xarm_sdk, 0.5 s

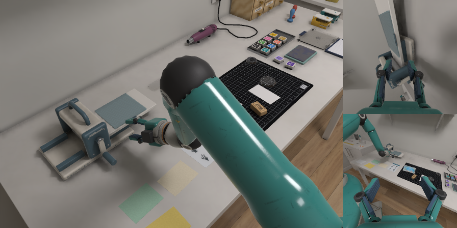R 394 -115 348, 35 90 -27, 94 -33 13, 96. L 514 560 81, 50 75 -43, -48 -17 -86, 40. Camera -108 414 743, 72 3 -69, 2 -100 -2
right.set_servo_cartesian([393.6, -115.2, 347.9, 154.2, -72.5, 95.6])
right.set_gripper_position(850)
left.set_servo_cartesian([514.5, 560.5, 81.0, -116.4, 16.0, -41.3])
left.set_gripper_position(356)

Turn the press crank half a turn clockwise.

right.set_servo_cartesian([393.6, -115.1, 347.9, 154.0, -72.5, 95.6])
left.set_servo_cartesian([490.5, 574.2, 79.8, -128.9, 19.9, -62.8])
